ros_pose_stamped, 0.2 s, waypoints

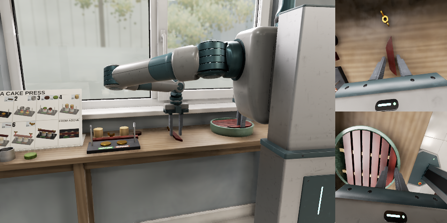R 477 -83 65, 0 0 -100, -99 -16 0, 24. L 495 282 23, 0 0 -100, 12 -99 0, 40. Base. Camera -671 491 401, 97 -14 -21, -14 -99 0
right_pose: {position: {x: 0.4769, y: -0.0830, z: 0.0646}, orientation: {x: -0.763, y: 0.647, z: -0.001, w: 0.001}}
right_gripper: {position: 0.0237}
left_pose: {position: {x: 0.4955, y: 0.2820, z: 0.0228}, orientation: {x: -0.998, y: -0.062, z: 0.001, w: 0.001}}
left_gripper: {position: 0.0398}
base: {forward: 0.0000, left: 0.0000, turn_left: 0.000}

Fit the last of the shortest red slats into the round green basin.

right_pose: {position: {x: 0.4770, y: -0.0834, z: 0.0636}, orientation: {x: -0.763, y: 0.647, z: -0.001, w: 0.001}}
right_gripper: {position: 0.0000}
left_pose: {position: {x: 0.4953, y: 0.2827, z: 0.0197}, orientation: {x: -0.998, y: -0.063, z: -0.001, w: 0.001}}
